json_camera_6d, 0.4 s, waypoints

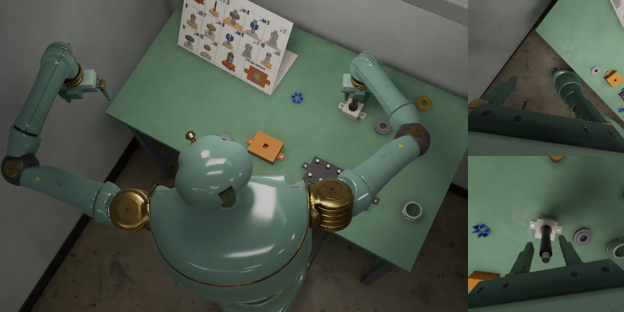R 408 -196 1721, 9 34 94, 99 8 -12, 50. L -419 -170 1484, 9 33 94, 100 -3 -8, 110. Base. Camera 2548, -9 -33 -94
{"right": {"position": [0.408, -0.196, 1.721], "rotation": [0.112, -0.939, 0.325, 0.990, 0.076, -0.122], "gripper": 0.050}, "left": {"position": [-0.419, -0.170, 1.484], "rotation": [-0.004, -0.942, 0.336, 0.996, -0.035, -0.084], "gripper": 0.110}, "base": [0.000, 0.000, 0.000]}

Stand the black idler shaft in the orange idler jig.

{"right": {"position": [0.408, -0.196, 1.721], "rotation": [0.106, -0.941, 0.320, 0.990, 0.070, -0.120], "gripper": 0.000}, "left": {"position": [-0.419, -0.170, 1.484], "rotation": [-0.004, -0.942, 0.336, 0.996, -0.035, -0.084], "gripper": 0.110}, "base": [0.000, 0.000, 0.001]}
